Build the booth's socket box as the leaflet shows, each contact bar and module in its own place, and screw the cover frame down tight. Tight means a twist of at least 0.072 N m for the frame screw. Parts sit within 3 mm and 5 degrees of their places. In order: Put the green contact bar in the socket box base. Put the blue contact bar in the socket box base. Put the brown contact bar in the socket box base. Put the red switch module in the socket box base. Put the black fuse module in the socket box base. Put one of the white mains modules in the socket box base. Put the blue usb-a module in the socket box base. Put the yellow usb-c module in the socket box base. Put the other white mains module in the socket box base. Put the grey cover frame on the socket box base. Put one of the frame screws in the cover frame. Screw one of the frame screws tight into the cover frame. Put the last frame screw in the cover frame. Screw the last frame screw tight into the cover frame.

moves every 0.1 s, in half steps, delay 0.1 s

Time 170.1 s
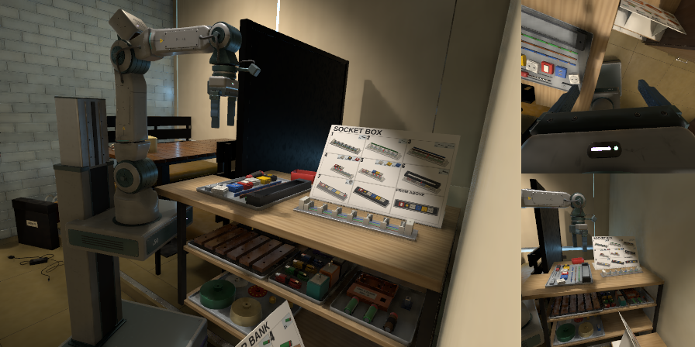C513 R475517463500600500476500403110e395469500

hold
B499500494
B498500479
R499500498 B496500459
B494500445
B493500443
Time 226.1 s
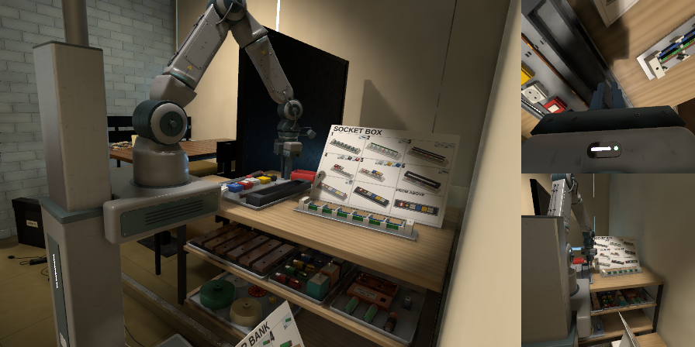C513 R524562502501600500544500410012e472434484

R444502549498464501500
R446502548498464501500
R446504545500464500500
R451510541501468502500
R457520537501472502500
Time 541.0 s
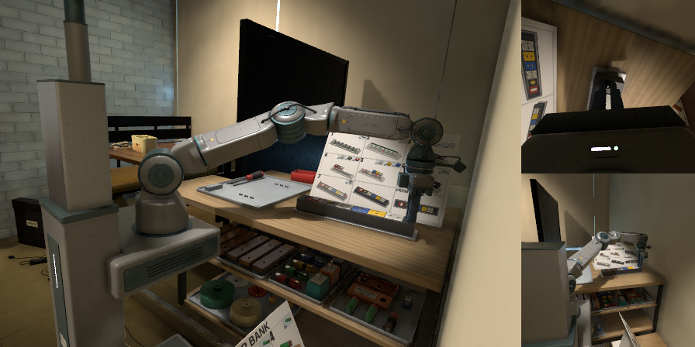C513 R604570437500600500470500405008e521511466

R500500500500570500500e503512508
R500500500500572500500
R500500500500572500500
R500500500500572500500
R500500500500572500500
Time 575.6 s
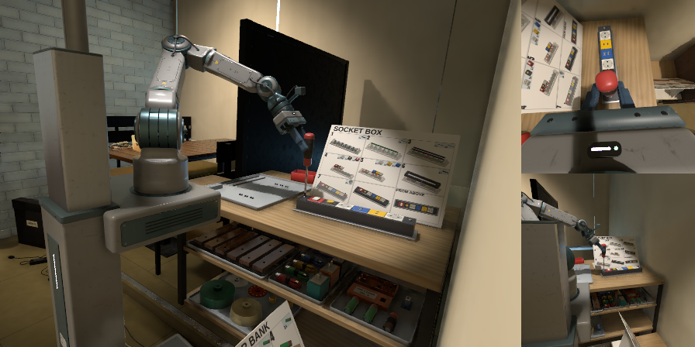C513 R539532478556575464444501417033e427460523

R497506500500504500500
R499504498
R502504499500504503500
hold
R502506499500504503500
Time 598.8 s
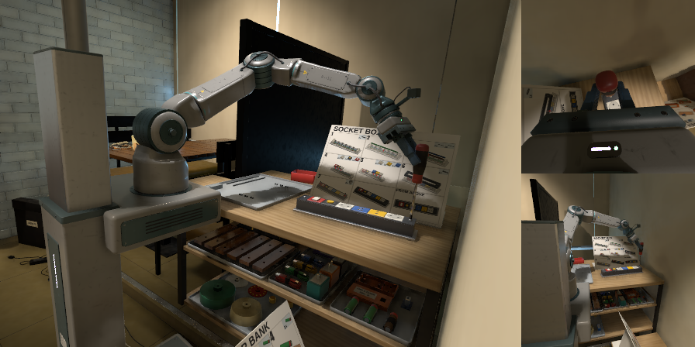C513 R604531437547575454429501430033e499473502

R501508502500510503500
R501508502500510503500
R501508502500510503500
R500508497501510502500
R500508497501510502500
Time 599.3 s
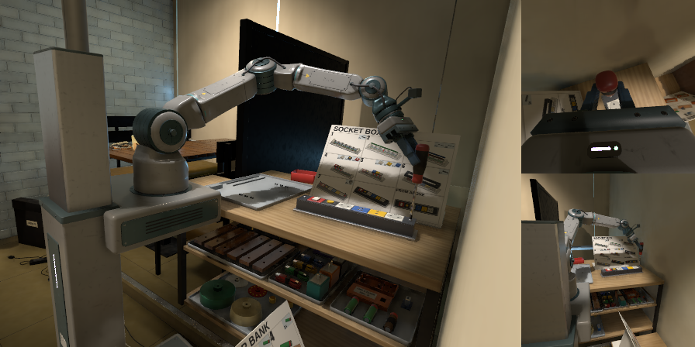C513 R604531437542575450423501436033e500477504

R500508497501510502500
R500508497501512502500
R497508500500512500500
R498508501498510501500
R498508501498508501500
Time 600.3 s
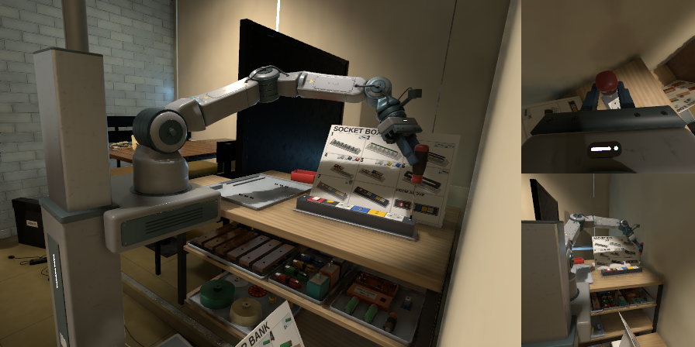C513 R604532437534575444413502450033e503484505

R502508499500512503500
R497508500500510500500
R500508497501510502500
R499508498501510502500
R499508498501512502500
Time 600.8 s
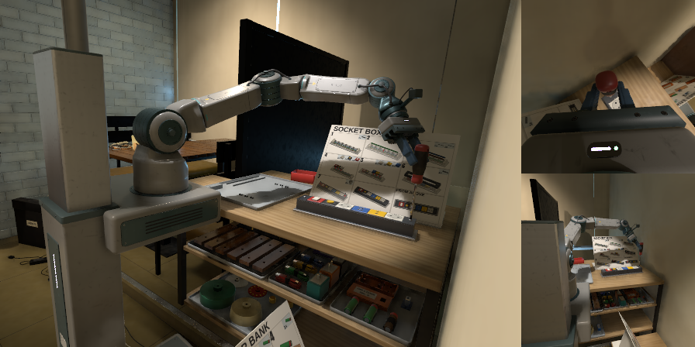C513 R604532437528576441409501458033e505487504

hold
R500508500500506503500
R500508500500506503500
R500500500500498500500
hold
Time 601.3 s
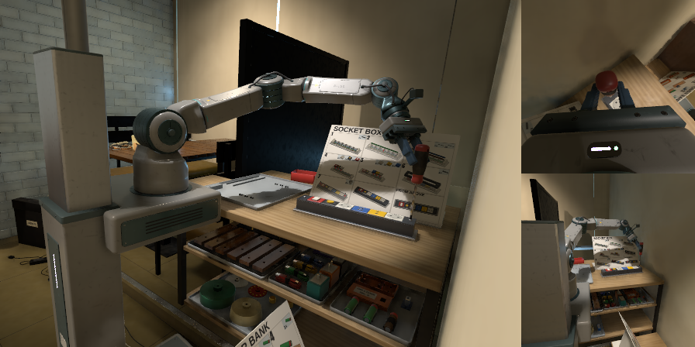C513 R604532437525575439407501463033e507489503

hold
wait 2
R500502500
R500504500
R500506500
R500508500
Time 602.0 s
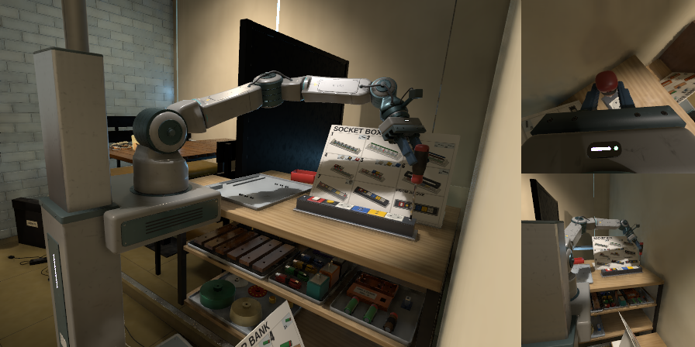C513 R604532437527575440408502461033e506488504

hold
R502510499
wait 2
R500510500500504500500
R500510500500508500500
R503510498501510502500
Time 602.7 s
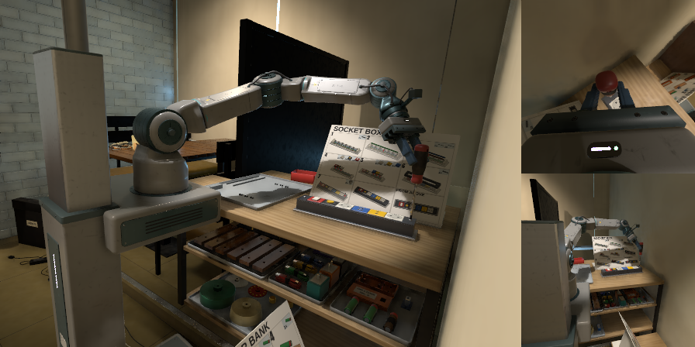C513 R604532437527575440408502461033e506489504

R503508498
hold
hold
hold
R499510498502504499500
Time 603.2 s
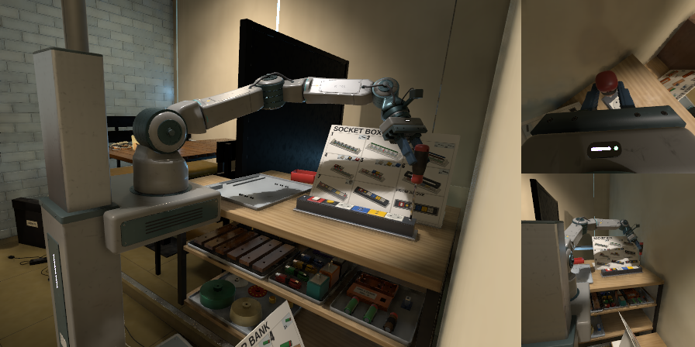C513 R604532437524575439406501465033e507490503

R499510498502508499500
R500510500500508500500
hold
R502508499501502502500
hold
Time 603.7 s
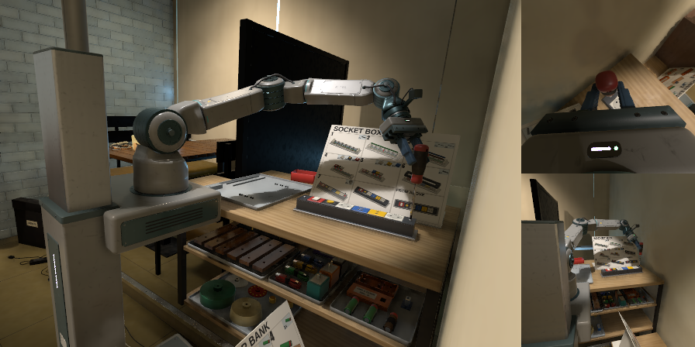C513 R604532437522575438405502469033e508491503

hold
hold
hold
R502510499501506502500
R502510499501510502500
hold
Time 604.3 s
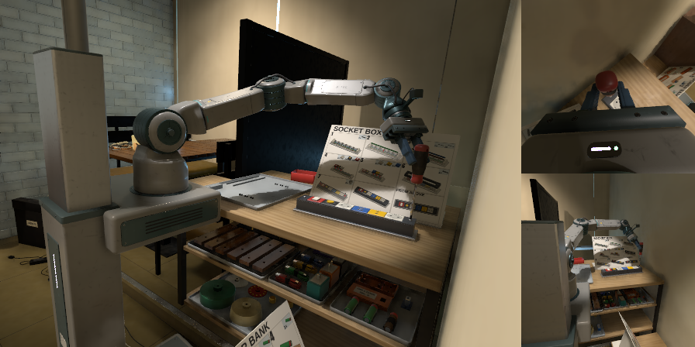C513 R604532437520575437404502471033e509491502

hold
R499510498502502499500
hold
hold
hold
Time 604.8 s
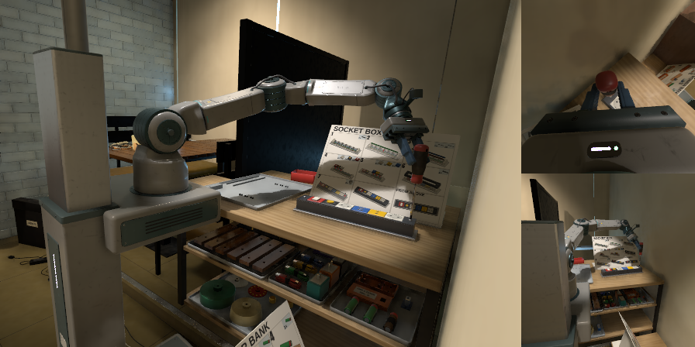C513 R604532437519575437404502473033e509492502

R502508499501504502500
R502510499501508502500
R502510499501510502500
hold
R502508499
hold
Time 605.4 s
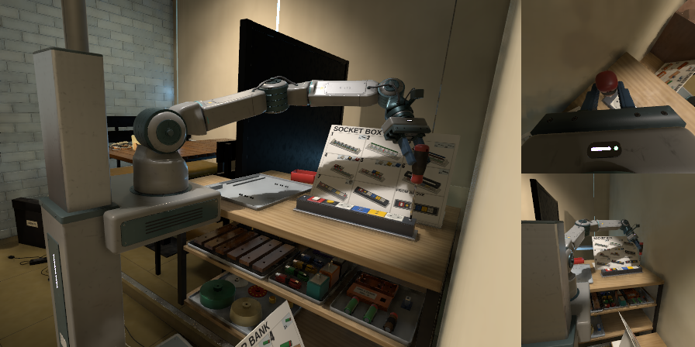C513 R604532437516575436403502477033e511493500

hold
R500508500500504500500
R500510500500508500500
R500510500500508500500
R500508497503506500500
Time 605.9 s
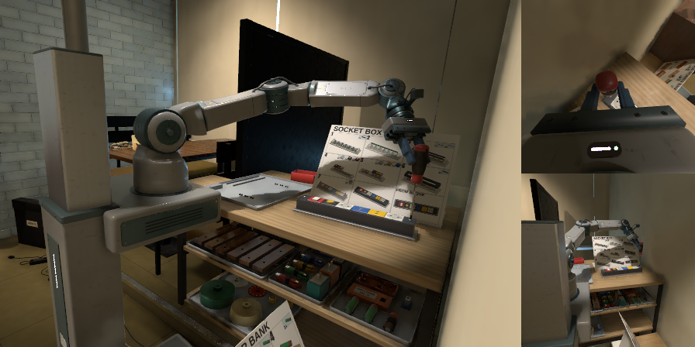C513 R604532437515575436402502479033e511493500

hold
hold
hold
hold
R500510500500506500500
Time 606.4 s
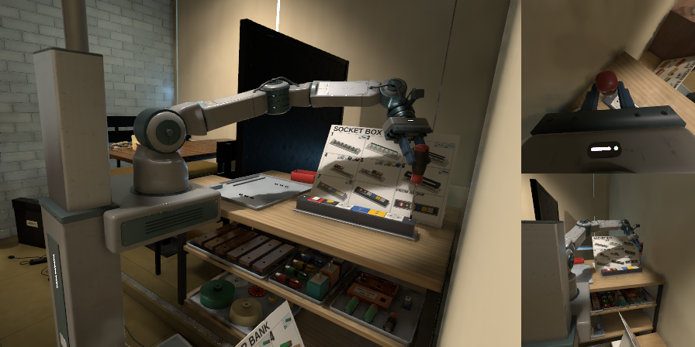C513 R604532437513576436402502482033e512494499

R498510501500510500500
hold
hold
hold
hold
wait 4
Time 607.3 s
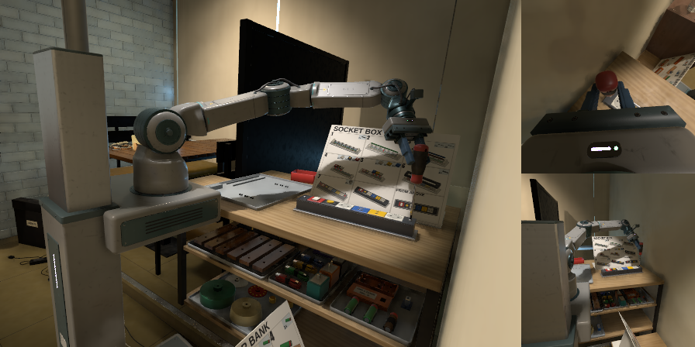C513 R604532437511575435401502486033e513495498

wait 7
R502502499
hold
R502498499
R500492500
R500486500
R500476500
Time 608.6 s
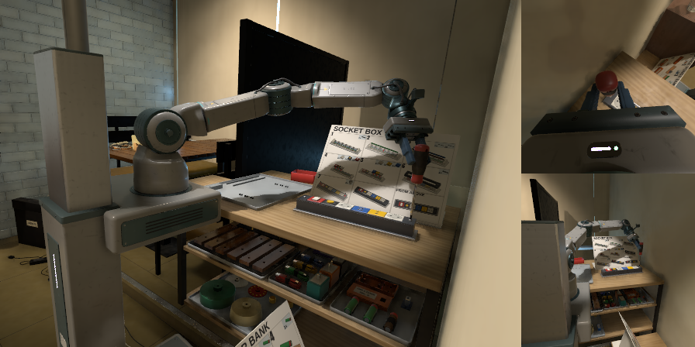C513 R604532437511575435401502486033e513494497

R497466500
R496470501
R488482507500496500500
R474488515500490500500
R456492528500482500500
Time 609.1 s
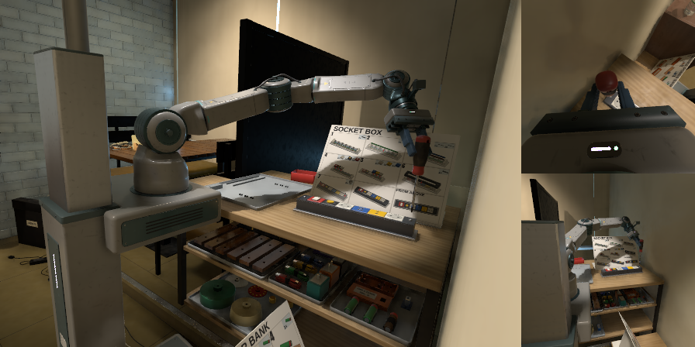C513 R603526437511576436401502485033e512491497

R449490535500476503500
R437490542500472503500e414458572
R425488543501470502500e400452570
R415490550500468500500
R418488554498468501500
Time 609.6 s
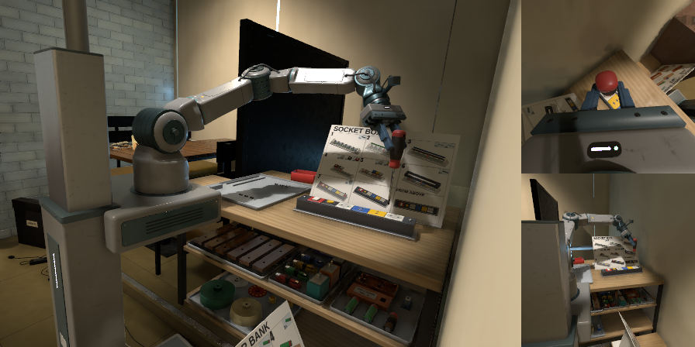C513 R590524446524576440406501465033e493481514

R422490553500468503500
R429490553501468504500
R431492549502468503500
R439494548502468506500
R449498543504470509500
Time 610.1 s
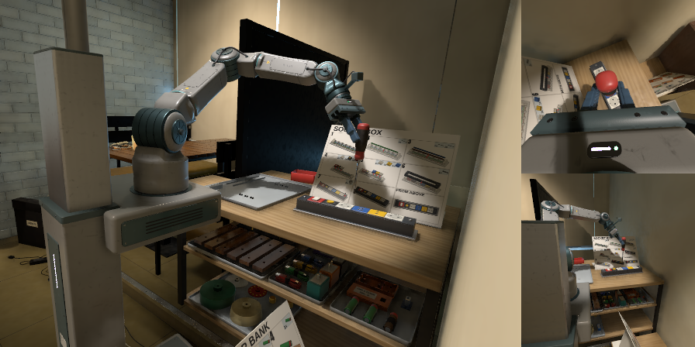C513 R571521459539577449420500440033e466466521

R459498543504472512500
R467500539505472514500e460456473
R473500540506472515500e475460469
R480504537509472518500
R483504538507472520500
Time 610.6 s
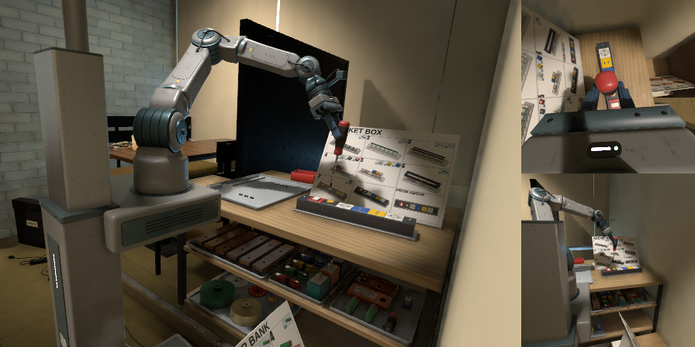C513 R560521470542583463438496421033e453454516

R483504538507472520500
R476504538508474517500
R479504536509474518500
R481504539507472520500
R483504538507472520500
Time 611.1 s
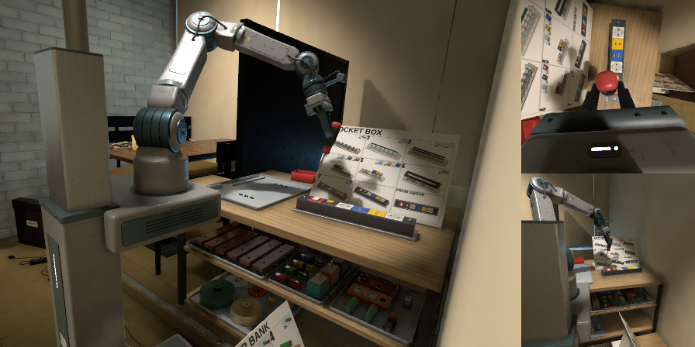C513 R555522479536591478460493409033e451445506

R477502537508474517500
R476502535508474517500
R479504538507472520500
R481504539507472520500
R481504539507472520500
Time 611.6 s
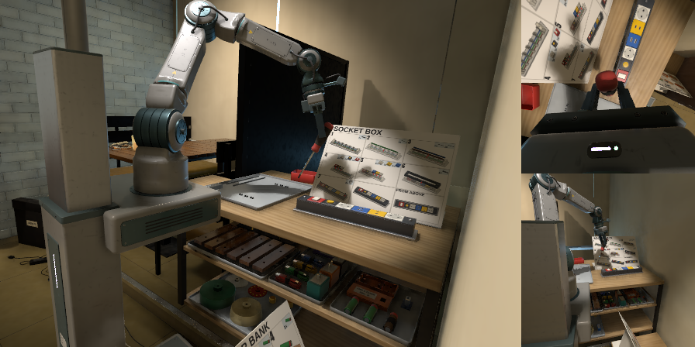C513 R550523489524597491483495402033e452440498

R476504538506474518500
R477506540504474519500e514504499
R474512542503476520500e514510509
R472518546498476521500
R468524551496476521500
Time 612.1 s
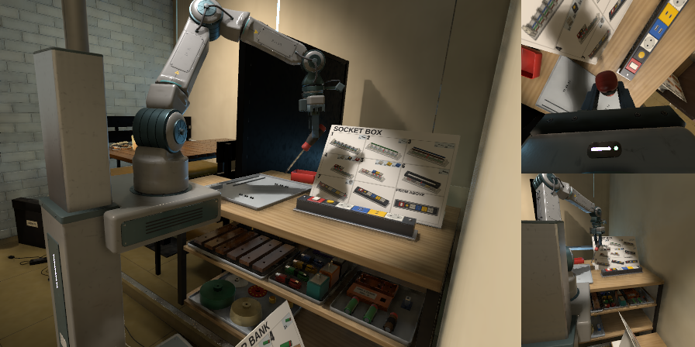C513 R545525499509600499507498400033e456440496

R466530558491476522500
R465534556490478523500
R463536555490478523500
R465534553490478523500
R466534558487478522500
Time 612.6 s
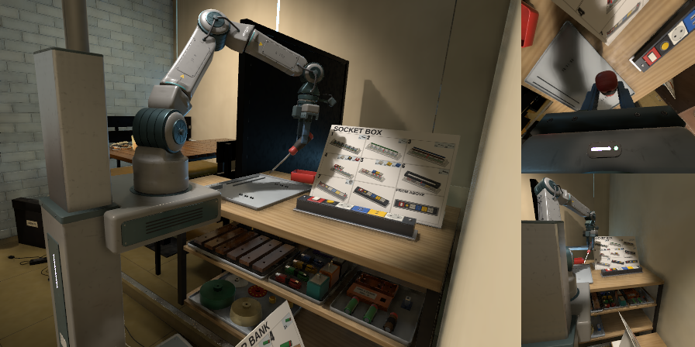C513 R537532512490599492527495404033e460446504

R467534559487478522500
R465534561487478522500e515548546
R465532556490478523500e515550544
R465534556490478523500
R465534556488478521500
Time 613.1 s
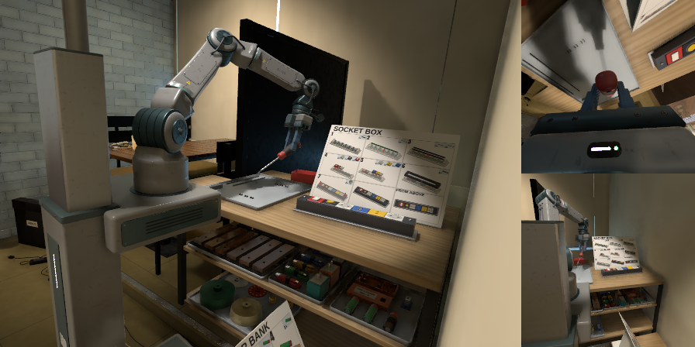C513 R528540527474594478547492412033e464457515

R466534555487478522500
R466534555488478524500
R469536553488480524500
R467532552488480521500
R466532555488478521500
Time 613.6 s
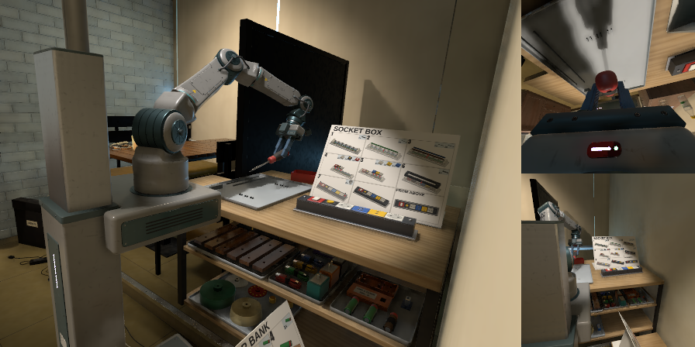C513 R520549541462585462564494423033e469471524

R471532554488480521500
R476532548490482520500
R480520537494486515500
R485512526496490511500
R492504513
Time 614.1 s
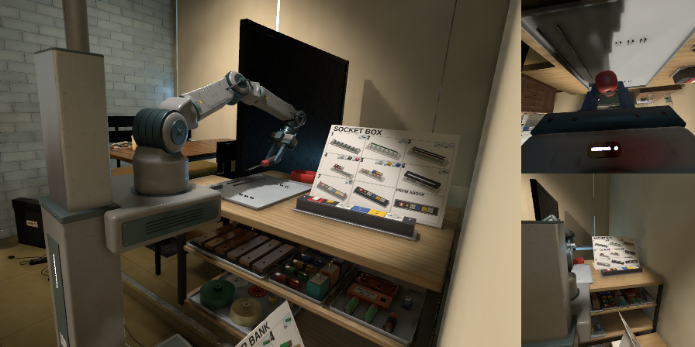C513 R513557554457574448576500436033e474488530

hold
hold
hold
hold
R490506507498498501500
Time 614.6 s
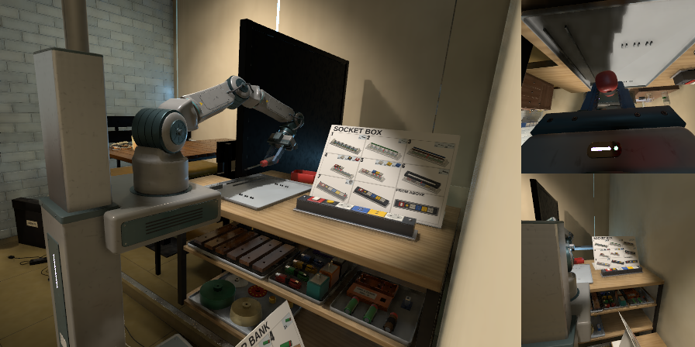C513 R512557555456572447578501437033e475490531

R484512515
R475518523
R473522527498500501500
R465524531
R461528534497500500500e480534520
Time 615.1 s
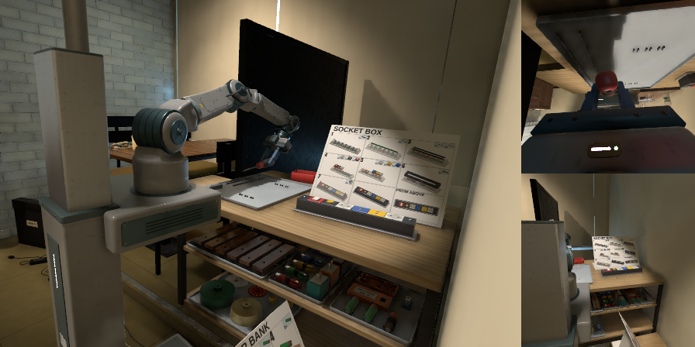C513 R507561560456571445578501438033e473494532

R461532534497500500500e483536518
R463534530
R467534527498498501500
R473532520
R486532511498500501500
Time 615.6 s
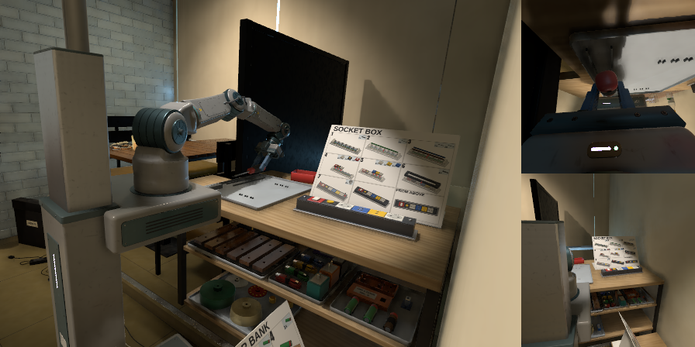C513 R498569568457570444579499438033e470502536

R497526502
R502514499
R500504500
hold
hold
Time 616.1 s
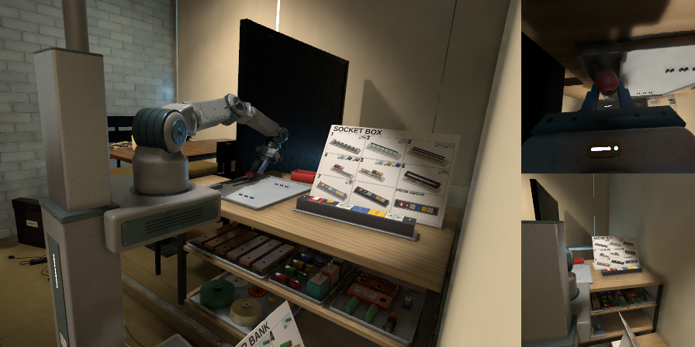C513 R497574569456570444579499438033e470506537

hold
R500502497
R502506496
R502508496
R502510499
R500508500
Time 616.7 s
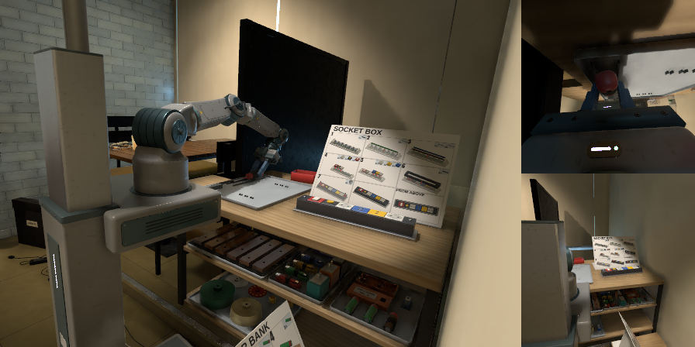C513 R497575568456570444578499438033e470506537

R500508500
R500506500
R500506500
R500506500
hold
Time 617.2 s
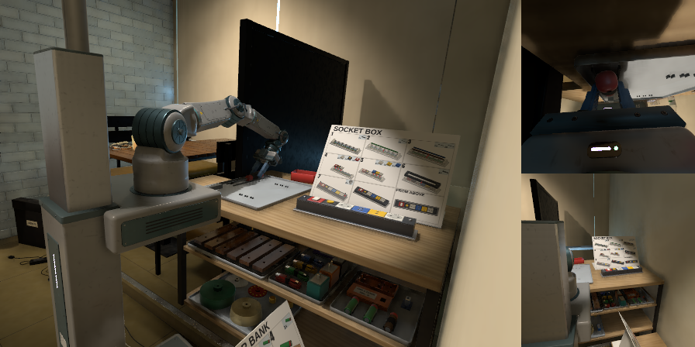C513 R497577569456570443579499438033e471508537

R500500500
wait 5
R499500498502500499514
R500500497502500499506
hold
hold
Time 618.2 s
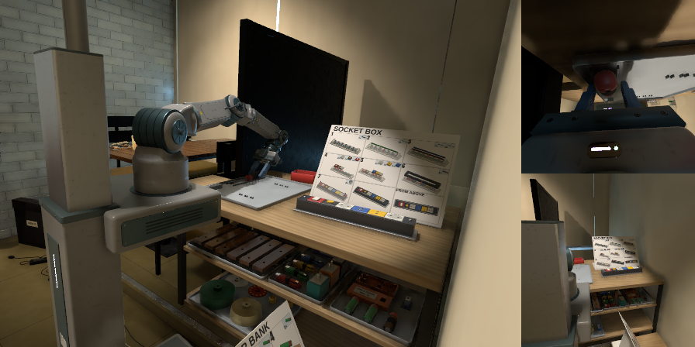C513 R497577568456570444579499438047e470507537

R501498502
R501488502
R500474500
R502458496
R504448492502500499500
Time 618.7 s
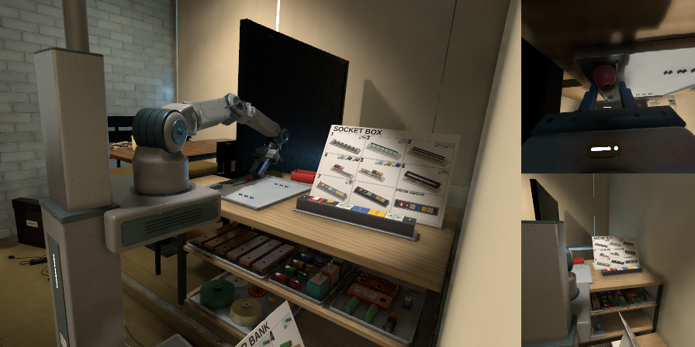C513 R498575569456570444579499438039e470506537

R508442481506500495500
R513442468510500493500
R515444454513500490500
R519450448514500489540
R519454446518500487540
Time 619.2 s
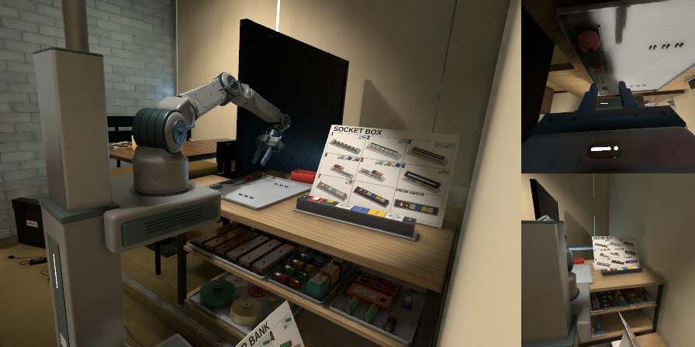C513 R500561563459575448578500438039e465488534

R519456446518500487537e464412465
R519454446516498485500
R519454448515498486500
R520454450516500488500
R522456449516500488500
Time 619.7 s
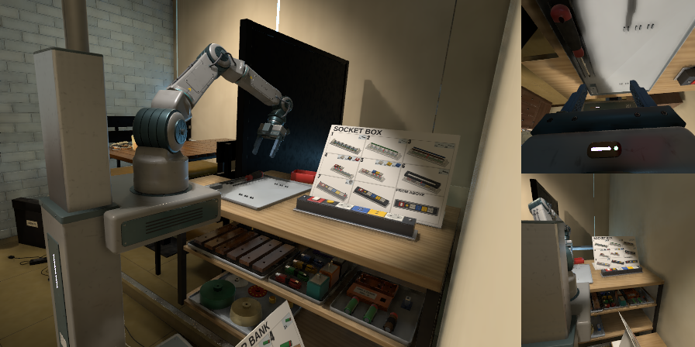C513 R505549548470587461579500438080e457465524

R521458452516500488500
R519462456513500488500
R517470465510500490500
R509480476508498494500
R505490486
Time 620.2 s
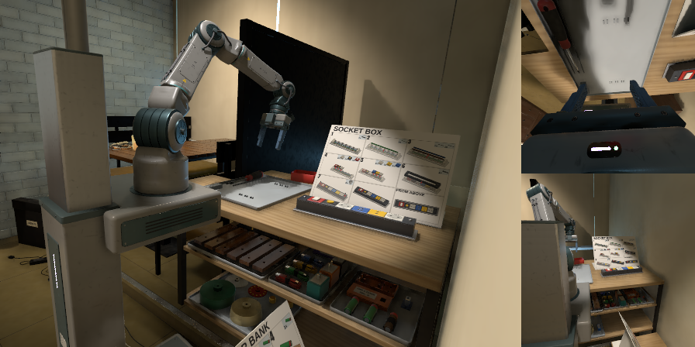C513 R509540537478594472579500438080e453451513

R501496494502500499500
hold
hold
hold
hold
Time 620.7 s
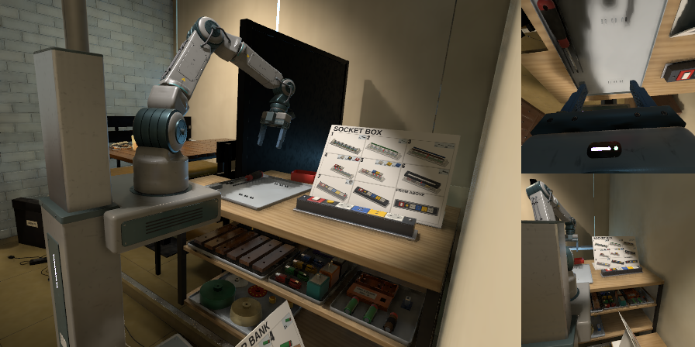C513 R510539536479594474579500438080e452449510

hold
hold
hold
hold
hold
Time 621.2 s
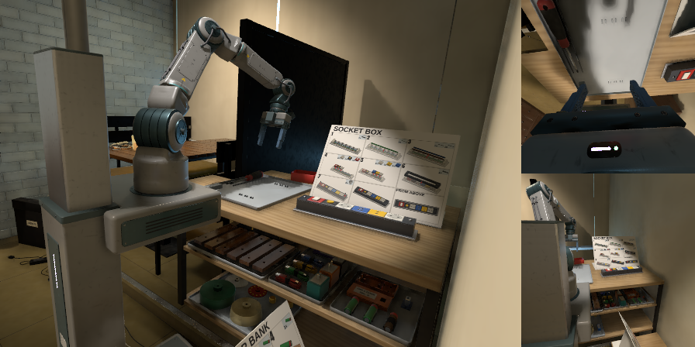C513 R510539536479594474579500438080e452449510

done
